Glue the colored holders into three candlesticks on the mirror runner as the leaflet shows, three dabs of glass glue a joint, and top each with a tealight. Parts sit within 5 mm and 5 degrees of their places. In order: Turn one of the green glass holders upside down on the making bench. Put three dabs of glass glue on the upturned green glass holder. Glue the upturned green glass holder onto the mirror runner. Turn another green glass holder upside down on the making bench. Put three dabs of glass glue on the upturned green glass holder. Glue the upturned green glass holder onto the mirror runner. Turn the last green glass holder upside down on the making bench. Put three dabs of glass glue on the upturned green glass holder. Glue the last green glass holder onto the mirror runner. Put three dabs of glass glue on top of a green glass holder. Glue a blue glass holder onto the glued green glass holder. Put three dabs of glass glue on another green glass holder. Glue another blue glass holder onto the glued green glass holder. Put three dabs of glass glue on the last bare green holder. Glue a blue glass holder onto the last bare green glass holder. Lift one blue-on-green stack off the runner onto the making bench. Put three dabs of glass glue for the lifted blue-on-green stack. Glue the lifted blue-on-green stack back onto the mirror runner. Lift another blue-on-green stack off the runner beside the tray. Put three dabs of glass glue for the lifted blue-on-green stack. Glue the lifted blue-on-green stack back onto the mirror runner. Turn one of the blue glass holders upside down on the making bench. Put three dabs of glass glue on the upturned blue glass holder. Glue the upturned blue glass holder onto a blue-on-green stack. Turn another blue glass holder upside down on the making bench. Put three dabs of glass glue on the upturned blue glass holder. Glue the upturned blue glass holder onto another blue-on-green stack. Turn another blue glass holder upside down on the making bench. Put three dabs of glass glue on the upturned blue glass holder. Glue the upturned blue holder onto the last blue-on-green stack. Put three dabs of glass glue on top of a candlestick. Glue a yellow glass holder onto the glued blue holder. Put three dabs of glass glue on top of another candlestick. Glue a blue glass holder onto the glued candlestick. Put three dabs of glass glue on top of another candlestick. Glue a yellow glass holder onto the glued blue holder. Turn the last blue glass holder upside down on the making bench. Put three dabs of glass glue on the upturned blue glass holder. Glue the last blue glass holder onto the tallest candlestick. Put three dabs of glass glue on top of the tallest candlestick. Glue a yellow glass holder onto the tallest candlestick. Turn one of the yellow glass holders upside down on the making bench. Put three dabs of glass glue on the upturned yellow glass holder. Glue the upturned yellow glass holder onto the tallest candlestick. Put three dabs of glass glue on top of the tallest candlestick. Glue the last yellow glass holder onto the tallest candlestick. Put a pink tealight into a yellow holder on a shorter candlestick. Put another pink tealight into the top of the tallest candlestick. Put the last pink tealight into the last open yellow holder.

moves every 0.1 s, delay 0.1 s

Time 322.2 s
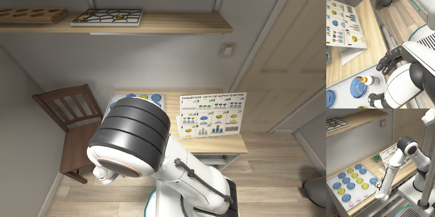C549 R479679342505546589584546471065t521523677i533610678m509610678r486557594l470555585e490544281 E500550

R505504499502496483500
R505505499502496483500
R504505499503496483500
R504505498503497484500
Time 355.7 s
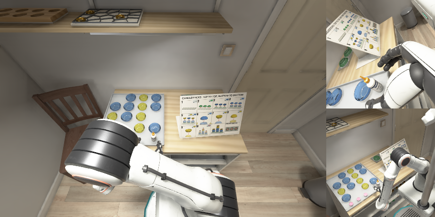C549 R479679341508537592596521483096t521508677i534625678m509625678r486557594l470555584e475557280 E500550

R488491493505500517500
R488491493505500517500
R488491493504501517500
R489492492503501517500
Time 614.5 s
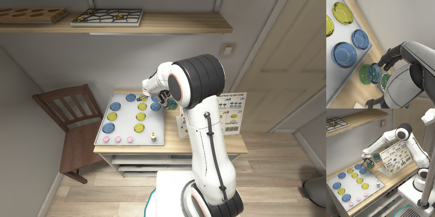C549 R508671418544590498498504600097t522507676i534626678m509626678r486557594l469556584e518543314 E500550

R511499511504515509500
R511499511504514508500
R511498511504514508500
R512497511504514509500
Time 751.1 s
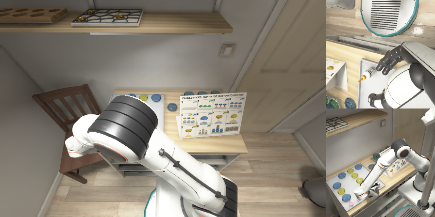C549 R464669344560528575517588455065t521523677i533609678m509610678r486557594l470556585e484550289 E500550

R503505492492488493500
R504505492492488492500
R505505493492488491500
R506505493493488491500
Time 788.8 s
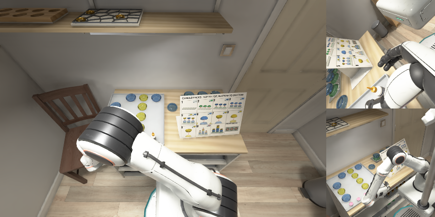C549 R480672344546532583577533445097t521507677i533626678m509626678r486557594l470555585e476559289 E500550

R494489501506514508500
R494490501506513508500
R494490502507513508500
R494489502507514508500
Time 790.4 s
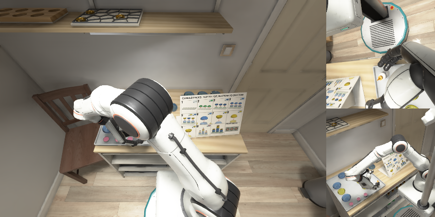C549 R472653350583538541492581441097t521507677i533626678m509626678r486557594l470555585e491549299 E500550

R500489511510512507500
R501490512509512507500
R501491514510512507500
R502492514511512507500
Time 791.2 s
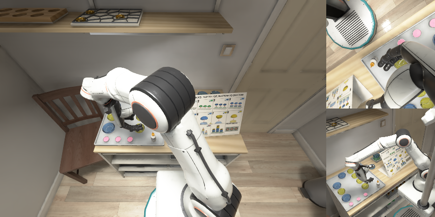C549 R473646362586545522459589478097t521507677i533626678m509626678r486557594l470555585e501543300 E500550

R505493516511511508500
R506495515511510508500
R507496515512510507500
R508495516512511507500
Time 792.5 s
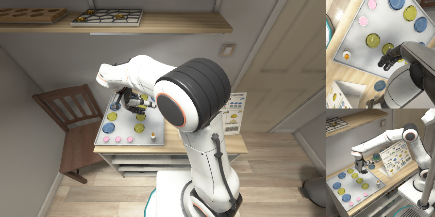C549 R478643377580560510440575529097t521507677i533626678m509626678r486557594l470555585e513536297 E500550

R502499501501501501500
R503499503503503502500
R505498506506505505500
R506498509508507507500
R507497512509509508500
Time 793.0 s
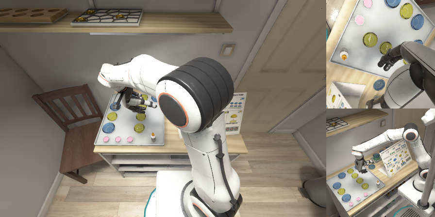C549 R479643379578562510439571535097t521507677i533626678m509626678r486557594l470555585e514536296 E500550

R507497513510509509500
R507497514511510510500
R507497514511510510500
R507498514510509510500
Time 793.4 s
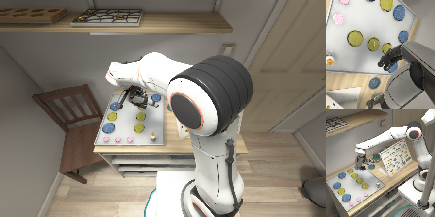C549 R481642385570571508437556554098t521507677i533626678m509626678r486557594l470555585e519533293 E500550

R506499512510509511500
R506499511510509511500
R505500511509509512500
R505501511509509512500
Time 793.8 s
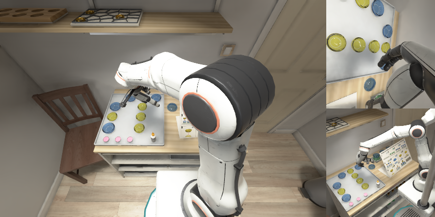C549 R483642391560580509439537570098t521507677i533626678m509626678r486557594l470555585e523532290 E500550

R505502510508510513500
R504502508507509513500
R505503508506509513500
R504505507506510514500
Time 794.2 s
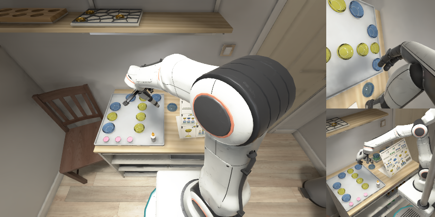C549 R483644395545589511445518582098t521507677i533626678m509626678r486557594l470555585e527530288 E500550

R504505507505510514500
R504505506504510514500
R504507506503511514500
R504508507501511513500
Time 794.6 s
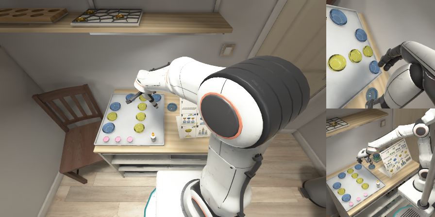C549 R484647399527596512457501590098t521507677i533626678m509626678r486557594l470555585e529530287 E500550

R506510507500512512500
R509511508500513511500
R511511509500513510500
R513512512499514509500
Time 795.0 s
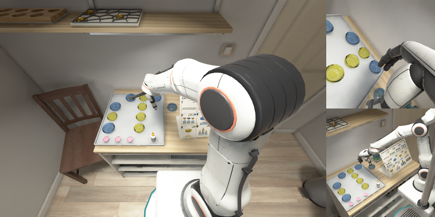C549 R485652402511599509475494597098t521507677i533626678m509626678r486557594l470555585e529530290 E500550

R515513514499516508500
R516514516499516506500
R518514517499516505500
R521515518498517503500
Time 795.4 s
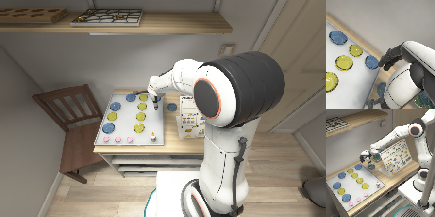C549 R490658408500600505498495600098t521507677i533626678m509626678r486557594l470555585e528533296 E500550

R524515519499517502500
R524515519499517501500
R525515518499517500500
R526515519500518499500
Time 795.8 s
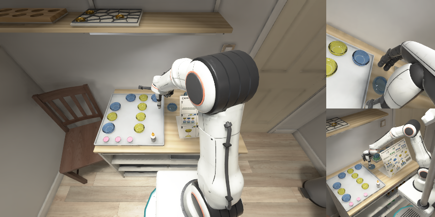C549 R499666416496600502524499597098t521507677i533626678m509626678r486557594l470555585e526537306 E500550

R527516518500518498500
R528516517500517497500
R527516515500516497500
R523516512500514498500
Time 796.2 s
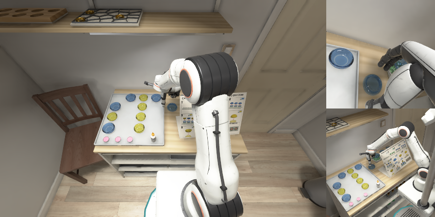C549 R511673424498600501549500587098t521507677i533626678m509626678r486557594l470555585e524543316 E500550

R518518510500511498500
R512519506501507498500
R507520502501504498500
R503518500
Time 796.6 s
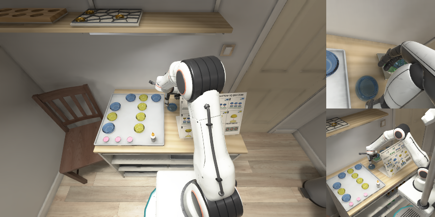C549 R519681429500600501563499578098t521507677i533626678m509626678r486557594l470555585e523550324 E500550

R501516499
R501510499
R501505499
hold
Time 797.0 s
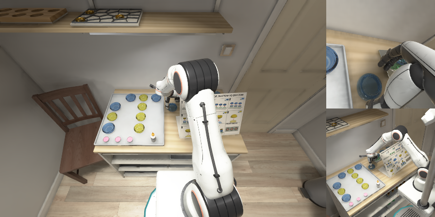C549 R520688429501600501564498577098t521507677i533626678m509626678r486557594l470555585e522553328 E500550

hold
hold
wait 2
R501499498
hold
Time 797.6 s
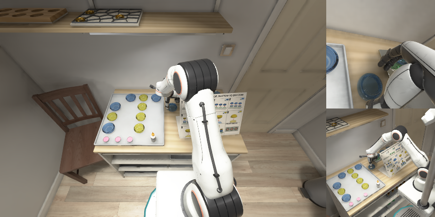C549 R520689429501600501564498577098t521507677i533626678m509626678r486557594l470555585e522554328 E500550

hold
hold
R501502499
R501505500
R502508499499500501500
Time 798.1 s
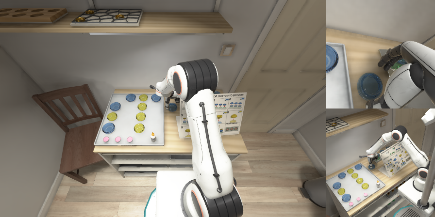C549 R520690429501600501564498577098t521507677i533626678m509626678r486557594l470555585e522554328 E500550

R502510499
R502511499
R501510499
R501508499
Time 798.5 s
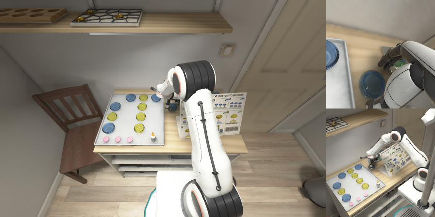C549 R520695429500600500564500577098t521507677i533626678m509626678r486557594l470555585e522556331 E500550

R501507499
R501507499
R500505500
R500502500
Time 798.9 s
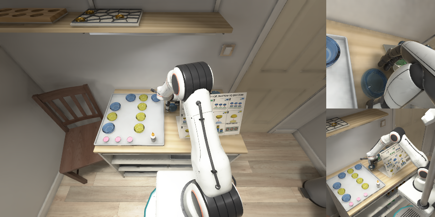C549 R520698429500600500564500577098t521507677i533626678m509626678r486557594l470555585e522558332 E500550

R500501499
R501500498500501500500
hold
hold
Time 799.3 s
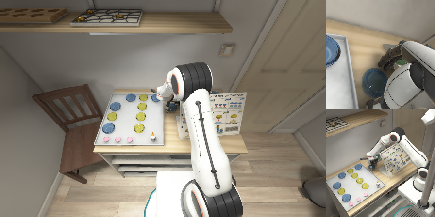C549 R520699429500600500564499576097t521507677i533626678m509626678r486557594l470555585e521559333 E500550

R500499500
R500498501t500499500
R501498501
hold
hold
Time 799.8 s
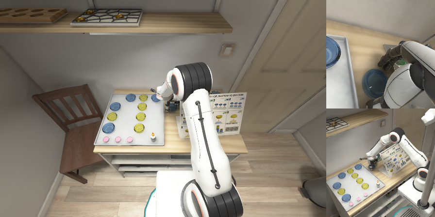C549 R520699429501600500565500576098t521506677i533626678m509626678r486557594l470555585e521559333 E500550

hold
Rt500504500i500495500m500495500
hold
Rt500504500i500495500m500495500
Rt500504500i500495500m500495500
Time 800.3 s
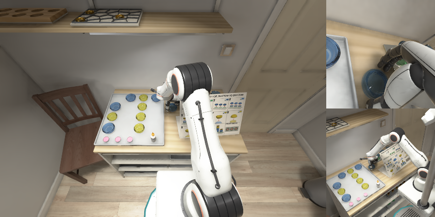C549 R520699429501600500565499576091t522509677i533621678m509622678r486557594l470555585e521559333 E500550

Rt500504500i500495500m500495500
Rt500504500i500495500m500495500
Rt500504500i500495500m500495500
Rt500504500i500495500m500495500
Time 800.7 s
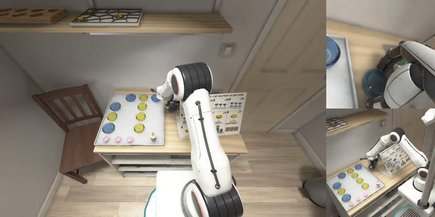C549 R520699429501600500565499576081t522513677i533615678m509616678r486557594l470555585e521559333 E500550

Rt500499500i501500500m500495500
Rt500502500i500499500m500499500
Rt500508500i500497500m500498499r500501497l500501498
R500499499t500513499i499494500m500496499r500500496l501500496
Rt500513499m500495499r500500496l501501496
Rt501514499i499493499m500493499r500500496l501501496
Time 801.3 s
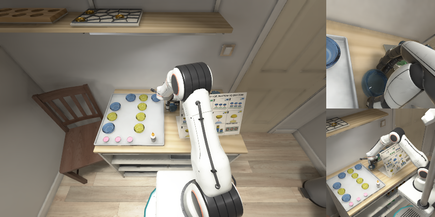C549 R520699429501600500565499576077t521515677i534613678m509613678r486557592l470556582e521559333 E500550

Ri500492499m500492499r500500496l501501496
Rr500500496
Rr499501496l500501497
Rr499501496l500500497
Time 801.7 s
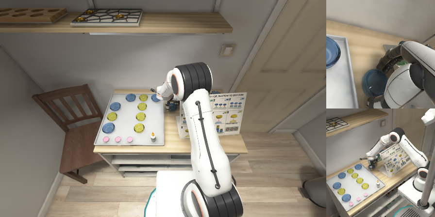C549 R520699429501600500565499576076t522515677i534613678m509613678r486557586l471557578e521559333 E500550

Rr500501496l500501497
hold
R500498499r500502498l500501498
R500494499
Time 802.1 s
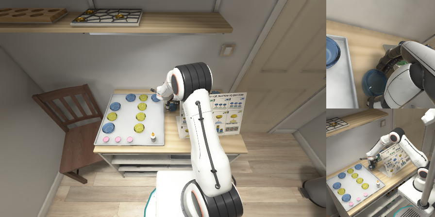C549 R520699429501600500565499576076t522515677i534612678m509613678r486558582l470558574e521559333 E500550

R500489499r499502498l500501499
R501484499
R502479500
R507477501
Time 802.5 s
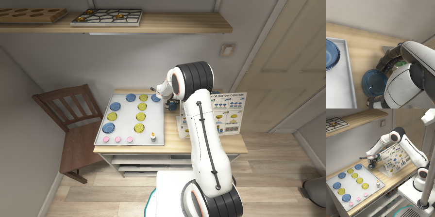C549 R520695429501600501564499576076t522515677i534612678m509613678r486560580l469559573e522557331 E500550

R513475503500501500500
R520476506500503501500
R528476511500504501500
R534477514500504500500
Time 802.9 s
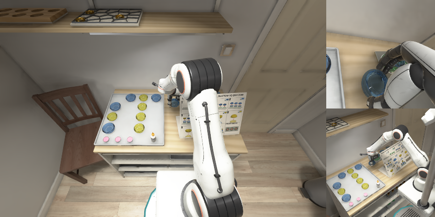C549 R525685431500600501566499575076t522515677i534612678m509613678r486560580l469559573e525552328 E500550

R538476515500504500500
R538480513500504500500
R540484514500505499500
R541489514500505499500
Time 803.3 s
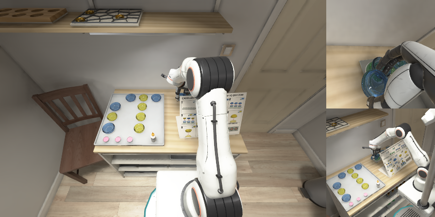C549 R540676437500600500570500571076t522515677i534612678m509613678r486560580l469559573e532551327 E500550

R543491515500505500500
R544493513501505500500
R545494512501505499500
R545496510501505499500
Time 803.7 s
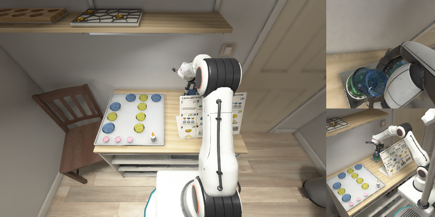C549 R559672444500600500576501565076t522515677i534612678m509613678r486560580l469559573e539554331 E500550

R546496510501505499500
R546498508501505499500
R546499508501505499500
R544500505501504500500
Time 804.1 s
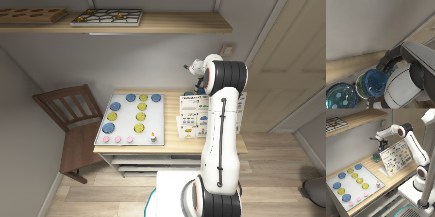C549 R579671449500600500580500560075t522515677i534612678m509613678r486560580l469559573e546558334 E500550

R545500504501504500500
R544501503501505499500
R541503503500505499500
R534505502500504499500
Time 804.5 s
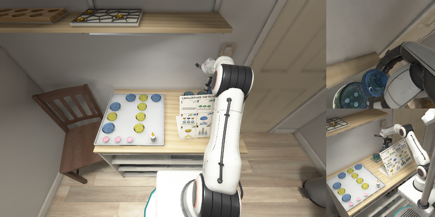C549 R598672451500600500584500554075t522515677i534612678m509613678r486560580l469559573e554563337 E500550

R525507501
R513509501501501499500
R505509500
R501509499
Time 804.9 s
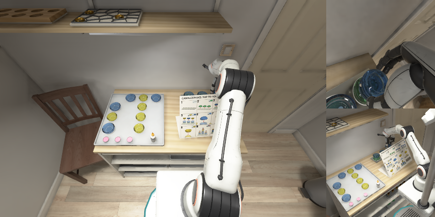C549 R609676452500600500586501551075t522515677i534612678m509613678r486560580l469559573e559569340 E500550

R500505499
hold
R499499499
hold
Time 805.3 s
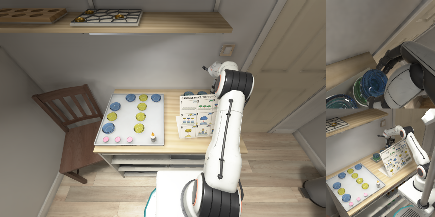C549 R610679452500600500586500550075t522515677i534612678m509613678r486560580l469559573e559570341 E500550

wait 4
R499499499
hold
hold
hold
R500499498
R500499497
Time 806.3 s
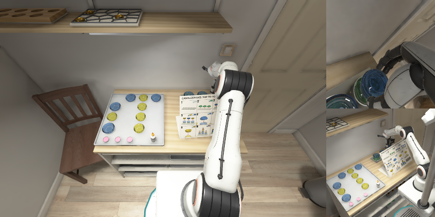C549 R610679452500600500586500550075t522515677i534612678m509613678r486560580l469559573e559570341 E500550

R501500497
R501501498
R500502498
R499501499
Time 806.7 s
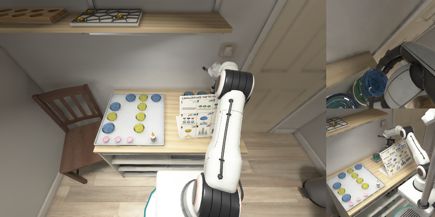C549 R610680451500600500586500550075t522515677i534612678m509613678r486560580l469559573e559570341 E500550

R500500499
R500500499
R500501499
R500502499
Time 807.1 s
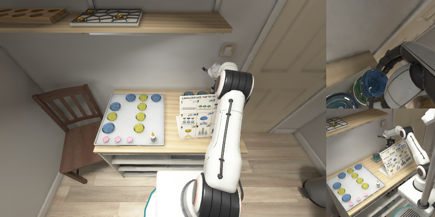C549 R610681451500600500586500551075t522515677i534612678m509612678r486560580l469559573e559570341 E500550

hold
R500499499
hold
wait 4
R499499499500498500500
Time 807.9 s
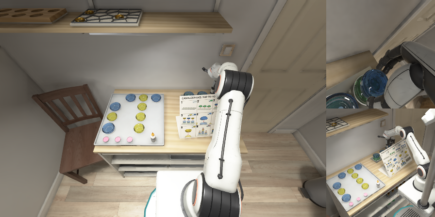C549 R610681451501600500586499550075t522515677i534612678m509612678r486560580l469559573e559571341 E500550

R499499499500496500500
R500499499500494500500
R500500499500494500500
R500500499500494500500
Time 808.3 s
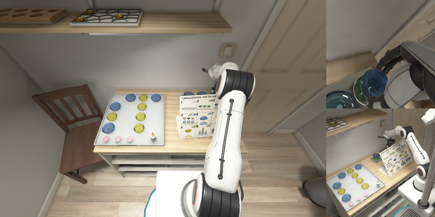C549 R610681451501600500583499556075t523515677i534612678m509612678r486560580l469559573e560570340 E500550

R500501499500495500500
hold
hold
hold
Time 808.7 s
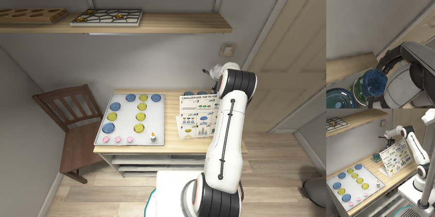C549 R610681452501600500580499560075t524515677i534612678m509612678r486560580l469559573e560569340 E500550

hold
Rt498514499i498494500r500501499
hold
R499501498500499500500
R500501498
hold
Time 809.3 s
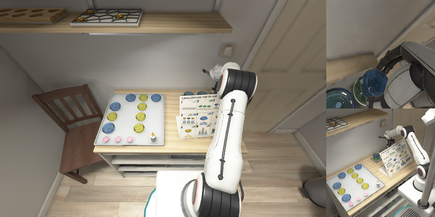C549 R610681452501600500580499560075t523515677i533612678m509612678r486561580l469559572e560569340 E500550

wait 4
Rt498514499i500494499
hold
hold
R500501498500502500500
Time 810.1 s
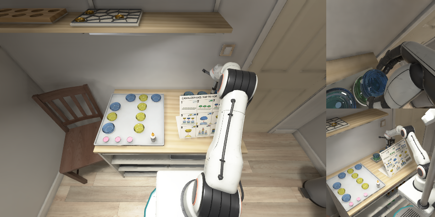C549 R610681452501600500580499560075t522515677i534612678m509612678r486561580l469559572e560569340 E500550

R500501498500504500500
R500502498500506500500
R501502497500507500500
R501502497499506500500
